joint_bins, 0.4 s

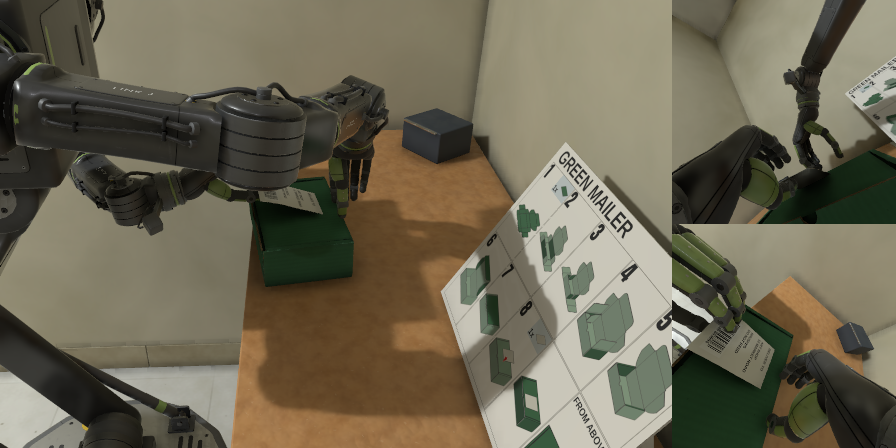R joints 82 12 -98 76 99 -54 -30, 478 60 890, -1 -14 -99, 3 99 -14, 52, tips 15 14 124, 21 80 126, 4 81 126, -12 80 122, -28 82 109. L joints -14 18 -57 119 -101 -70 90, 350 81 919, 88 16 -44, -42 -14 -89, 22, tips 15 -28 124, 21 -66 125, 4 -65 125, -13 -66 122, -27 -68 109. Torso joints 442. Base. Camera 365 -867 1422, 10 85 -52, 99 -10 2

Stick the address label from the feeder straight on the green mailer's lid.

139 144 133 152 128 121 139 140 128 128 128 128 126 129 128 128 128 128 128 128 128 128 128 127 133 126 127 127 130 134 46 128 128 128 128 135 128 128 133 128 128 135 128 128 132 127 128 128 128 128
